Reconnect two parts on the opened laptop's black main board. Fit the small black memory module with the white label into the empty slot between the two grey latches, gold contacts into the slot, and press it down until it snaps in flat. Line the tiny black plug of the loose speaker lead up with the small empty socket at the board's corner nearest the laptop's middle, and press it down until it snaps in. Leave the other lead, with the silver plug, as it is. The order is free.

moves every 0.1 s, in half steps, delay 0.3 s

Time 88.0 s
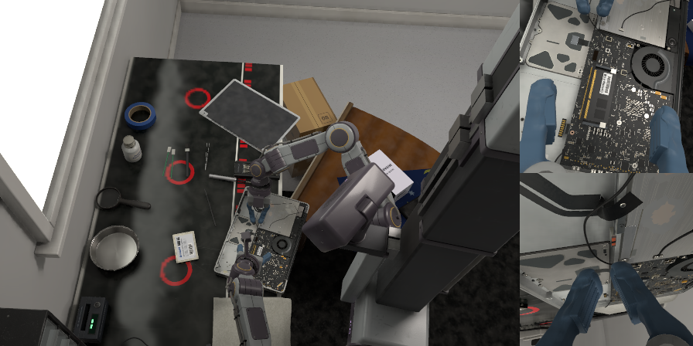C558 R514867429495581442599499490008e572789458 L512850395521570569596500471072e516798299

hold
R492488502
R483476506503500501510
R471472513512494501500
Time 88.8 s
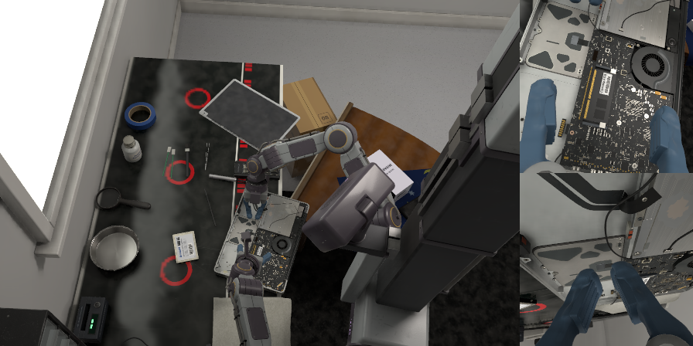C558 R511865431495583445600500491011e571788457 L512850395521570569596500471072e516798299

R438506537546480505500
R436508538546480505500
R436508538546478505500
R434508539546478505500
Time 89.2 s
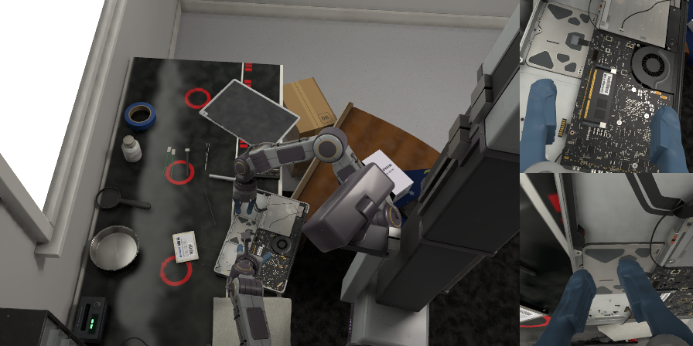C558 R501864437498594466600504503018e560784445 L512850395521570569596500471072e516798299

R434506539548478504500
R434506539549478506500
R436506538547478507500
R437508535545480506500
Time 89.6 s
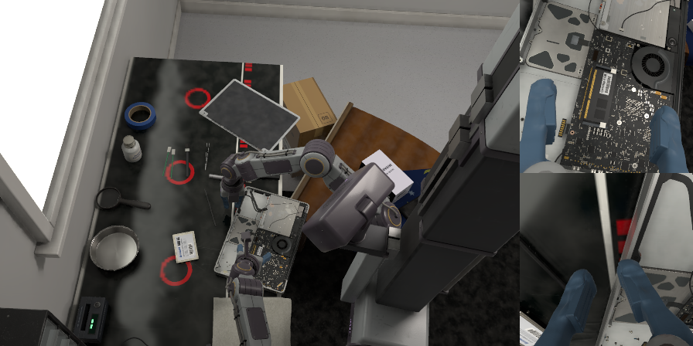C558 R492865442498599486599504514018e552785437 L512850395521570569596500471072e516798299

R442512533539482504500
R447516529528488505500
R452520524
R457524522
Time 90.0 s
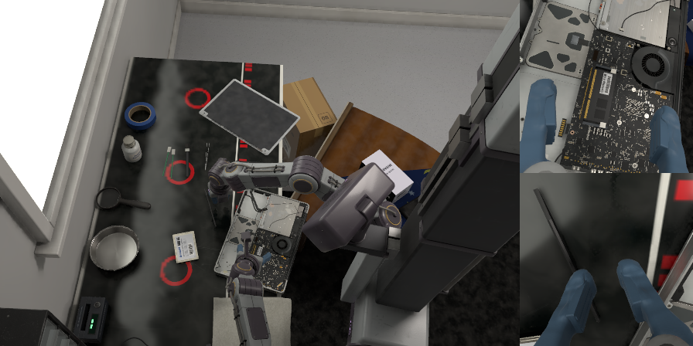C558 R482866448496599510597502525018e545791426 L512850395521570569596500471072e516798299

R463526521
R474522514
hold
hold
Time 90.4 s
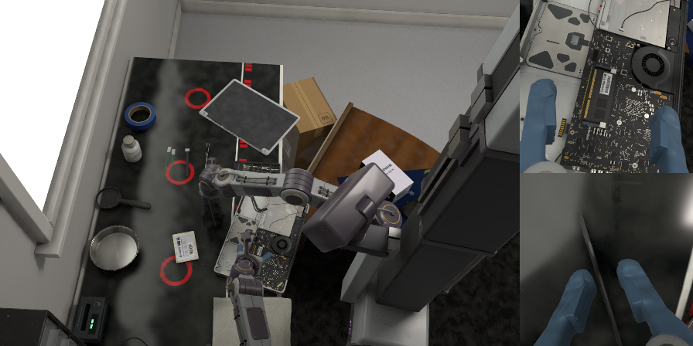C558 R475869451494598518596500529018e540800422 L512850395520570569596500471072e516798299

hold
hold
hold
R500506500501500497496
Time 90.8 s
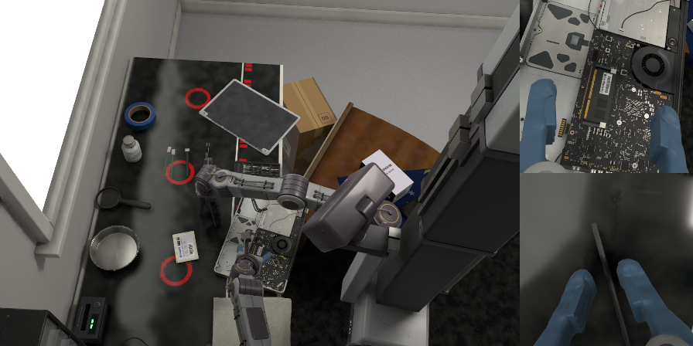C558 R473871453494598519596500529018e538808422 L512850395521570569596500471072e516798299

R501510502
R500514500
R500514500500498500500
R500512500
R500510500
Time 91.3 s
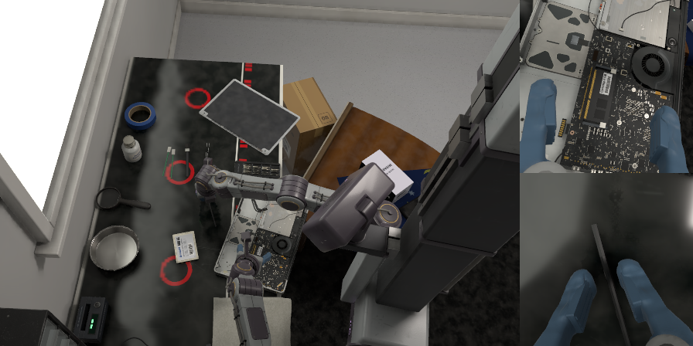C558 R473872453495598519596499530014e538810422 L512850395521570569596500471072e516798299

R500508500500500500500
R500506500
hold
R500504500
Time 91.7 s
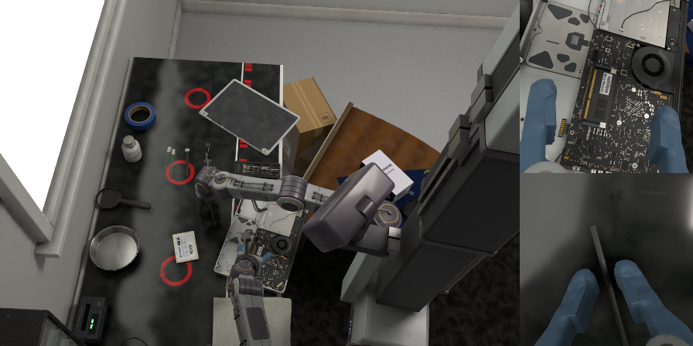C558 R473874453494598519595500530014e538810422 L512850395521570569596500471072e516798299

R500504500500500500486
hold
R501506502
hold
R503504501
hold
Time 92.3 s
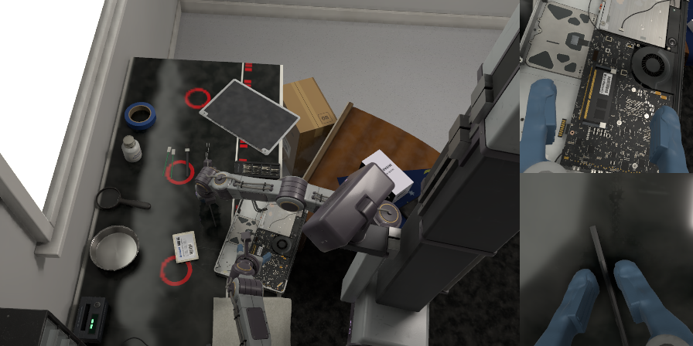C558 R472874453494598519595500530011e537811422 L512850395521570569596500471072e516798299

hold
hold
hold
hold
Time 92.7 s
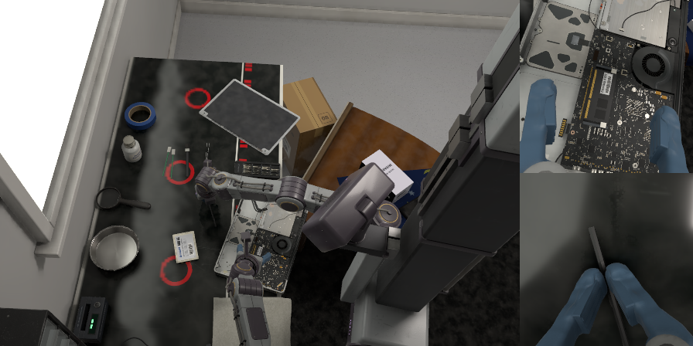C558 R472875453494598519595500530001e537811422 L512850395521570569596500471072e516798299

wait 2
R502498499
R500494500
R500486500
R498478501
R498468501
R498466501
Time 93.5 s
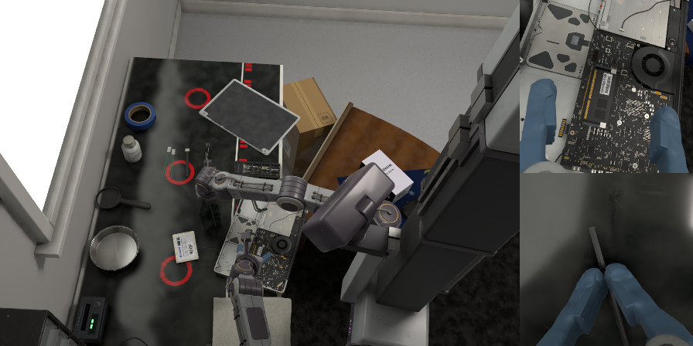C558 R472874453494598519595500530000e538810422 L512850395521570569596500471072e516798299

R500472500
hold
hold
hold
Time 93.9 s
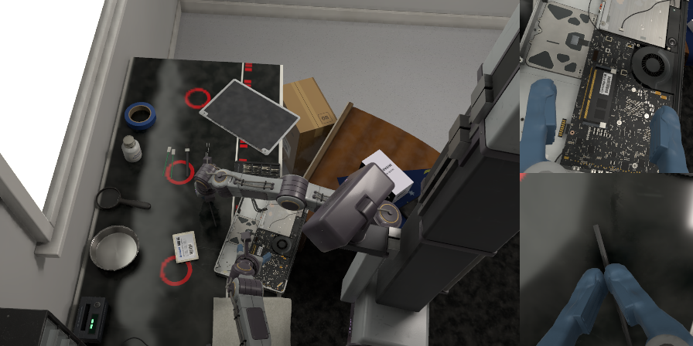C558 R472869453494598519595500530000e538808422 L512850395521570569596500471072e516798299

hold
R505498506498516501528
R509496511496532502500
R514494516496546502500
R516492517496552500500
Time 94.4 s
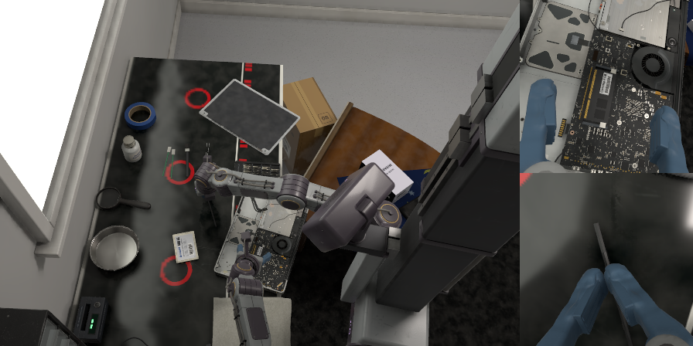C558 R472868453494598519595500530000e538807422 L512850395521570569596500471072e516798299

R517492519494554501500
R517492519494554501500
R517492519495554502500
R517492519496554500500
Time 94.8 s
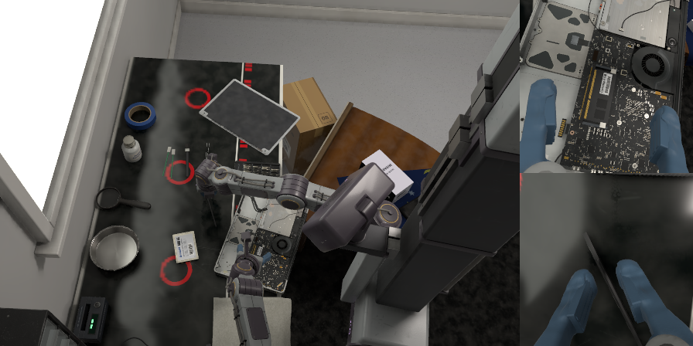C558 R474868455497598518599501511021e538809423 L512850395521570569596500471072e516798299

R516492517496554500500
R517490519496554500500
R517492519494554501500
R517492519495554502500
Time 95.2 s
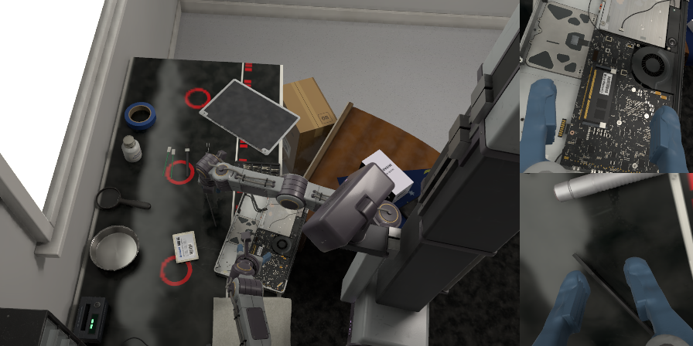C558 R477866458502599515598501478028e538813425 L512850395521570569596500471072e516798299

R516494517495554502500e506498517
R516494517495554502500e506496517
R516498517495554502500e506496517
R517500519496554502500e506500513
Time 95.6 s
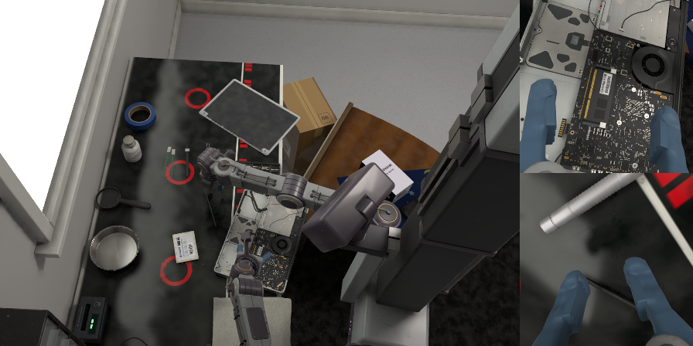C558 R479865461505599511587501451028e539815428 L512850395521570569596500471072e516798299

R517506519497554503500e504504509
R515506519498554505500e503504512
R515508518498554505500
R515510518498554505500
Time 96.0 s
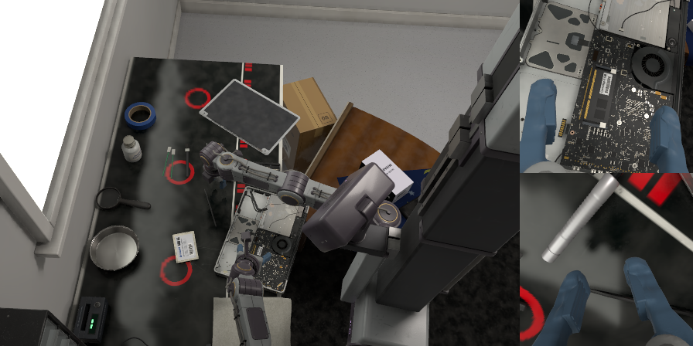C558 R482864464506600507569500428028e540815430 L512850395521570569596500471072e516798299

R515510519498554505500
R515510519498554505500
R517510519500554504500
R516508517500554504500
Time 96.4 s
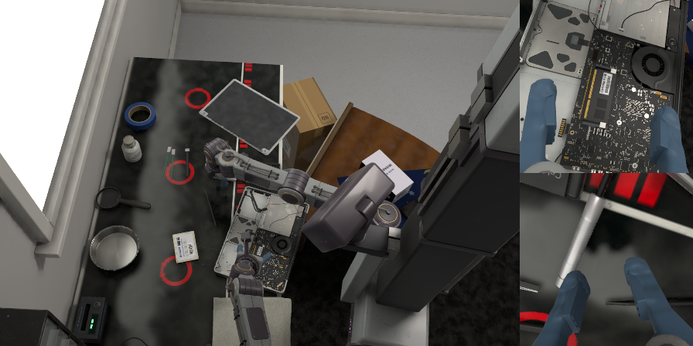C558 R484866466505600504545501411028e540816432 L512850395521570569596500471072e516798299

R515510519498554505500
R515510518497554503500e508492512
R515510519497554503500e507494515
R515508518498552505500e503500512
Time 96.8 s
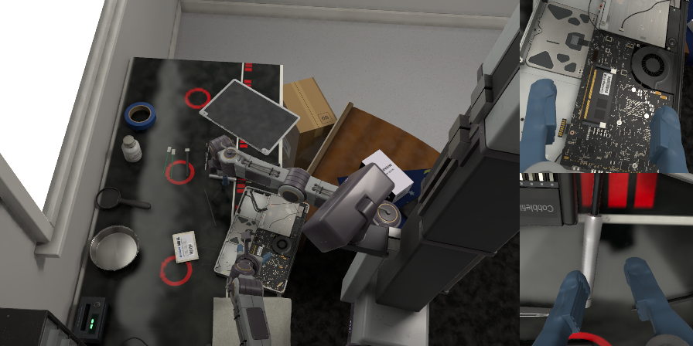C558 R487867469503600502518501402028e541816433 L512850395521570569596500471072e516798299

R510506513499538503500e502506508
Re502502504
hold
R501500502
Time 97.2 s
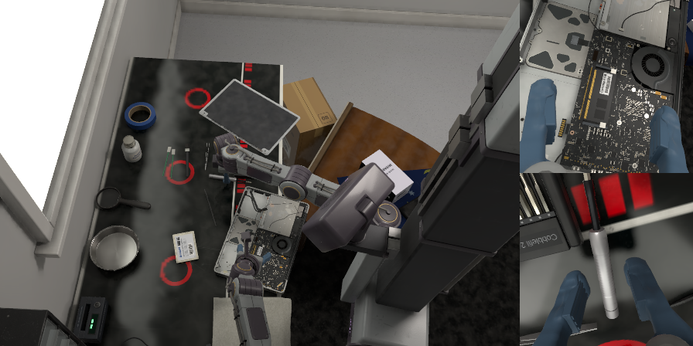C558 R489869472500600500489500401028e542816435 L512850395521570569596500471072e516798299

hold
hold
R499508498501498502497
R496516495
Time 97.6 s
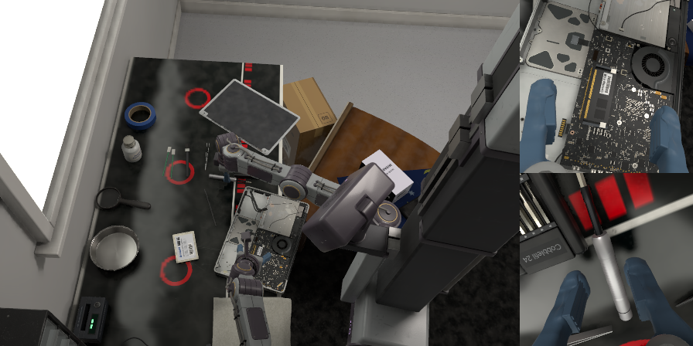C558 R489869473500600500483500401028e542816435 L512850395521570569596500471072e516798299

R496522495
R496522495
R497522499
R499520498
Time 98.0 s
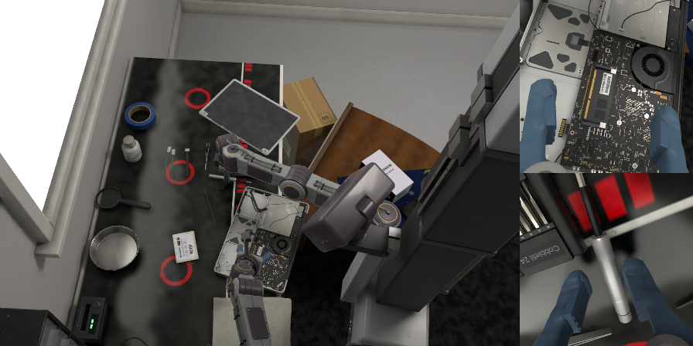C558 R489871472500600500484500401025e542817435 L512850395521570569596500471072e516798299

hold
hold
hold
R500502500500498500475
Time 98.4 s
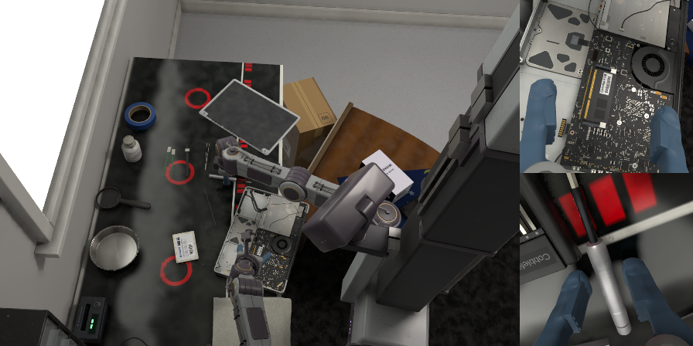C558 R489874472500600500484500401025e541818435 L512850395521570569596500471072e516798299

hold
hold
hold
hold
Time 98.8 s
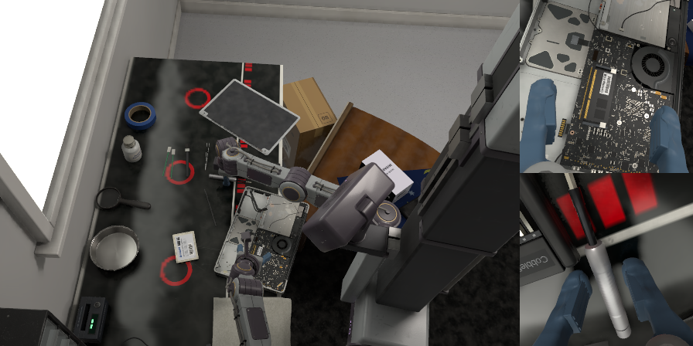C558 R489874472500600500484500401020e541818435 L512850395521570569596500471072e516798299

hold
hold
hold
hold
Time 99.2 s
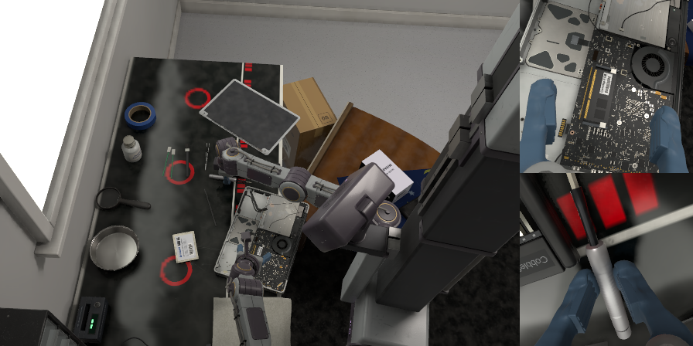C558 R489874472500600500485500401012e541819435 L512850395521570569596500471072e516798299

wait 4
Re502482505
Re506464513
Re507458516
R500494500e510456513
R500484500e509462509
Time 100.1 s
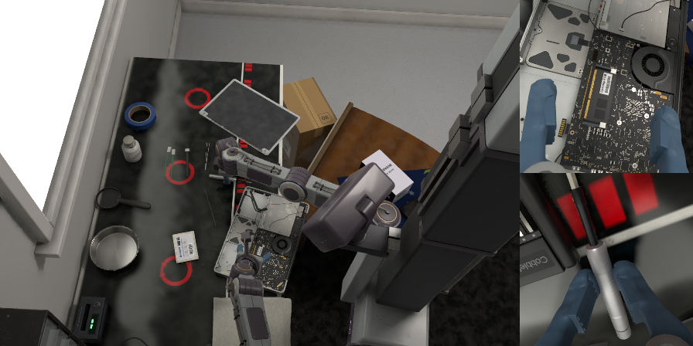C558 R489874472500600500484500401012e542817436 L512850395521570569596500471072e516798299

R499466498496498506500e515450513
R499450494492492517500
R500438487487484526500
R501430478485480531500
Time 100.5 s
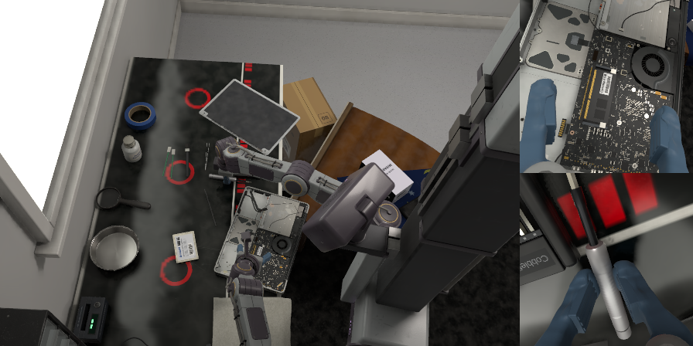C558 R489873472500600500484500401012e543810437 L512850395521570569596500471072e516798299

R505432467484476532500
R506438455483476534500
R510448445482474537500
R515456436480474538500
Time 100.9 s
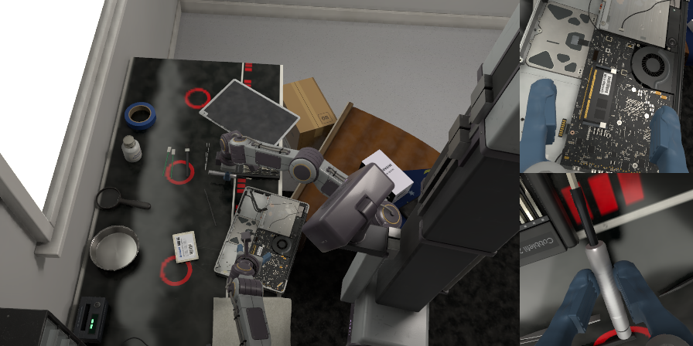C558 R489864470487599494492493401012e551797444 L512850395521570569596500471072e516798299

R519460430481474540500
R520464427481474540500
R521466426481474540500
R524468427480474538500
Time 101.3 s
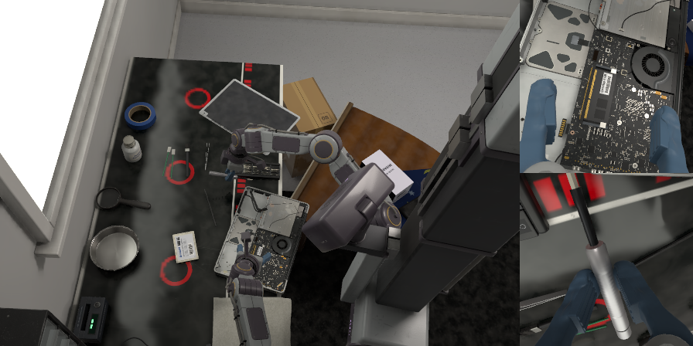C558 R491856462470594482508484402012e566789454 L512850395521570569596500471072e516798299

R527468428480474538500
R528470430480474538500
R528470432480474538500
R532472435480474538500
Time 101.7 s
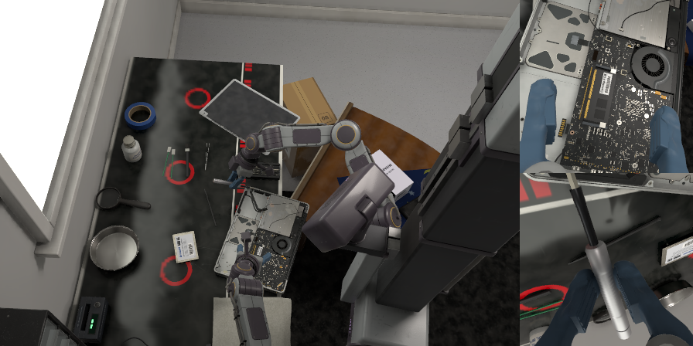C558 R494851451455584469525478406012e580791463 L512850395521570569596500471072e516798299

R528478445484478532500
R519486465488484521500
hold
hold
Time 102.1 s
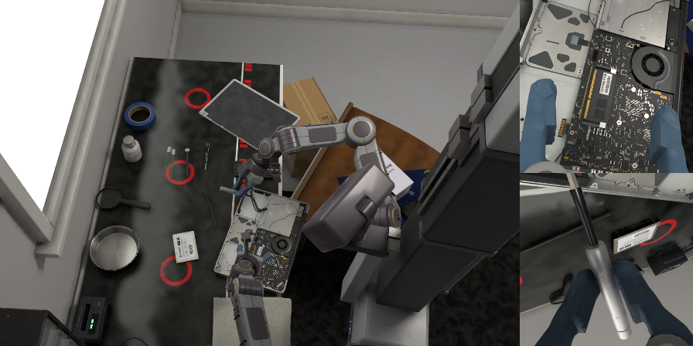C558 R498847442445572456540476411012e588796467 L512850395521570569596500471072e516798299

hold
hold
R511494482496492511500
R523488463490484522500
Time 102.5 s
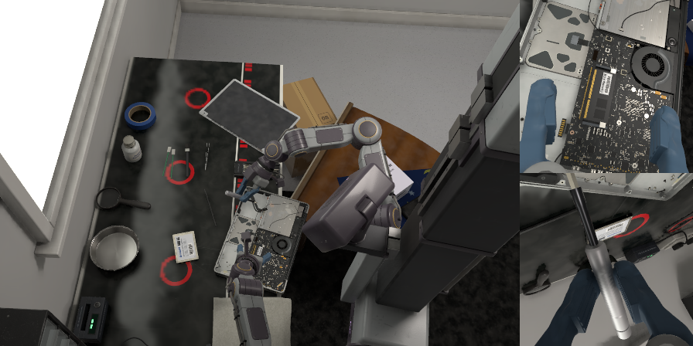C558 R500845437443564449548476416012e592800469 L512850395521570569596500471072e516798299

R534484449486478533500
R539484445484476536500
R538486448482476537500
R535490451482474537500
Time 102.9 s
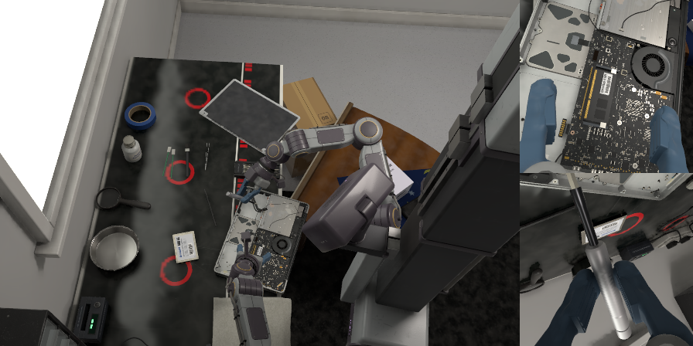C558 R502844434441559445553477419012e596804471 L512850395521570569596500471072e516798299

R536498455482474537500
R536504459482474537500
R538508463482476537500
R537510466482476537500
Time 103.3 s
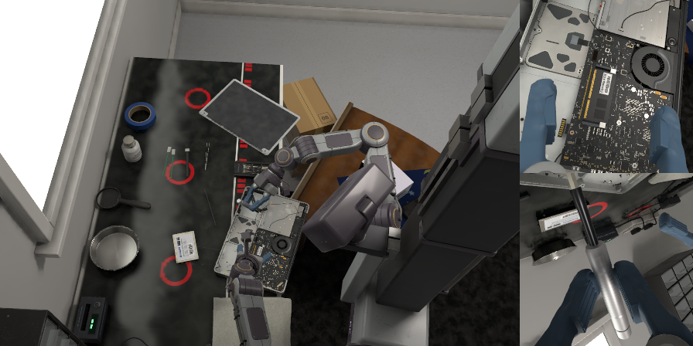C558 R508842426439542432568482428012e602813472 L512850395521570569596500471072e516798299

R533512472483478534500
R530512480484478532500
R527514488485480529500
R523514496487484526500
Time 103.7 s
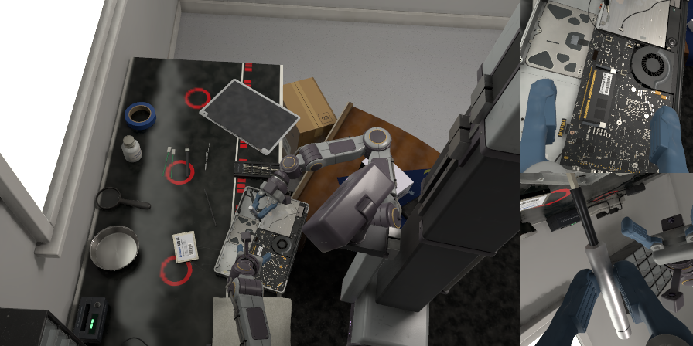C558 R513843421442525423578489438012e606818472 L512850395521570569596500471072e516798299

R515510500492488517500
R509506500
hold
hold
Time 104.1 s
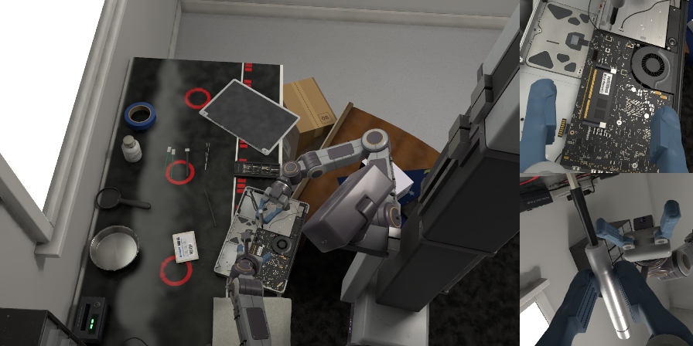C558 R517845418448510415585498448012e605819472 L512850395521570569596500471072e516798299

hold
hold
R500504500
R499508503
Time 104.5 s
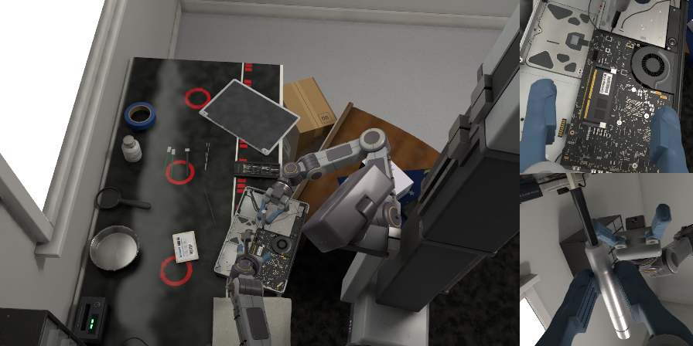C558 R518846418450506413587500450012e604818472 L512850395521570569596500471072e516798299

R499510503
R501512502
R501508502
hold
hold
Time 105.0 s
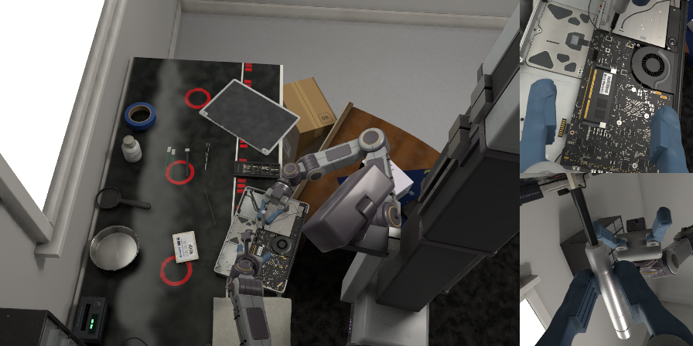C558 R518847418450506413587500450012e603818473 L512850395521570569596500471072e516798299

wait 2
R500500500497500499500
R500502500
R501504502
hold
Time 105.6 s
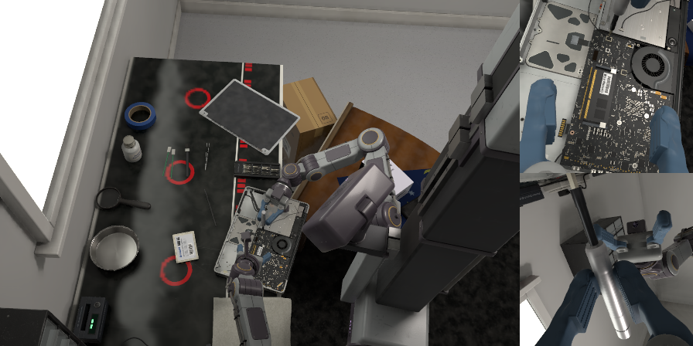C558 R518848419450506413587500450012e603818473 L512850395521570569596500471072e516798299

R500506500
R500506500
hold
hold
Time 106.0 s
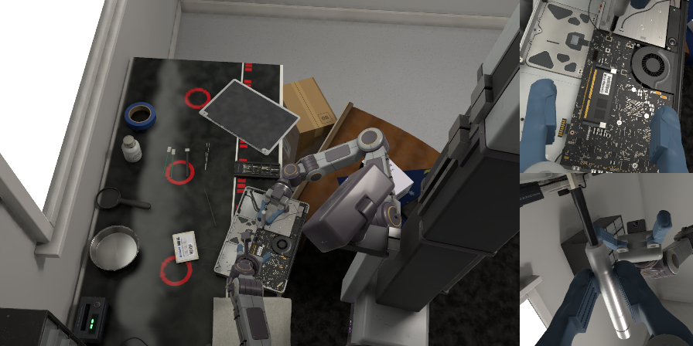C558 R518848419450506413587499450012e603818473 L512850395521570569596500471072e516798299

hold
hold
hold
R500502500
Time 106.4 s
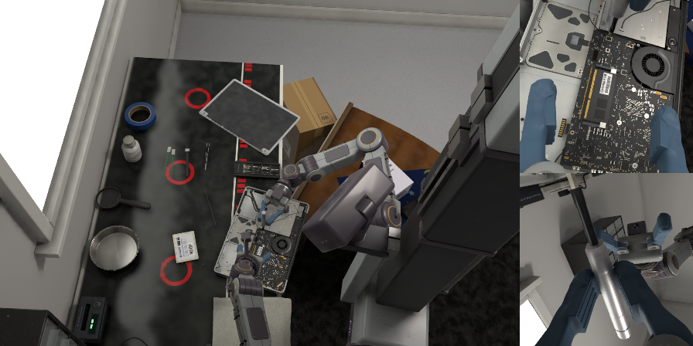C558 R518849419450506413587499450012e602818473 L512850395521570569596500471072e516798299

hold
R500504500
hold
R500506500
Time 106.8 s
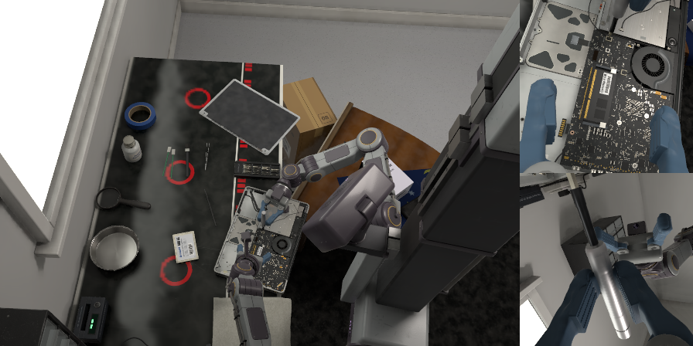C558 R518849419450506413587499450012e602818473 L512850395521570569596500471072e516798299

hold
hold
hold
hold
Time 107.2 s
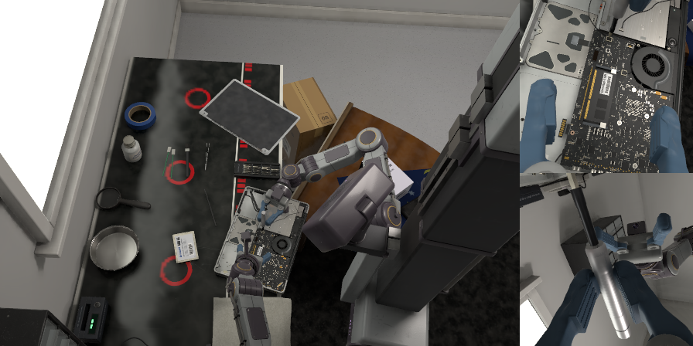C558 R518849419450505413587499450012e602817473 L512850395521570569596500471072e516798299

hold
hold
hold
R502508499
hold
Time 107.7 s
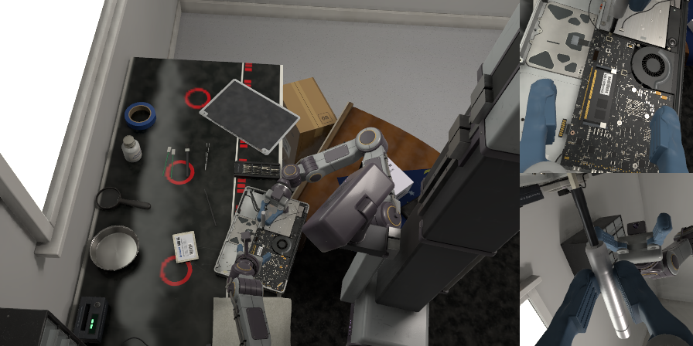C558 R518849419450505413587499450012e602817473 L512850395521570569596500471072e516798299

R502510499
R502512499
hold
hold
hold
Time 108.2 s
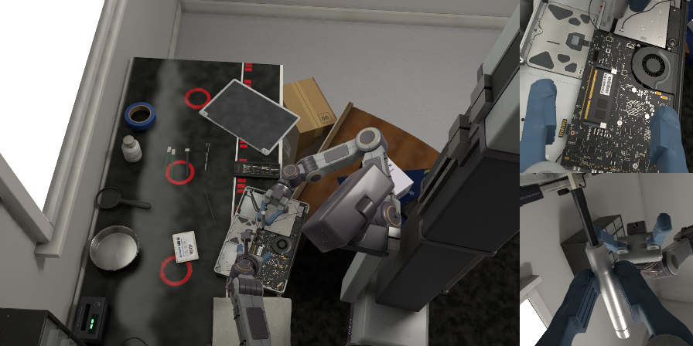C558 R518849419450505413587500450012e602817473 L512850395521570569596500471072e516798299

hold
hold
hold
hold
